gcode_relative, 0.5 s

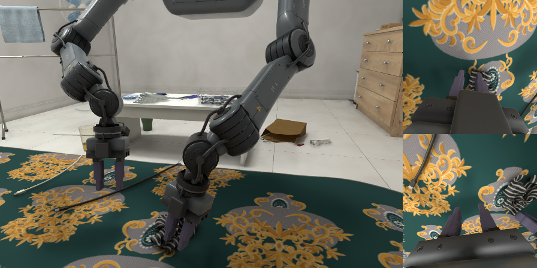R 425 -170 256, 20 5 -98, -26 97 -1, 40. L 498 37 190, 8 -26 -96, -27 -93 23, 28. Base. Camera 977 233 584, -92 -26 -29, -27 96 -1

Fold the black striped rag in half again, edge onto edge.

T2 G91 G1 X-1.3 Y-7.7 Z-23.6 A9.2 B1.0 C-1.3 S27.7
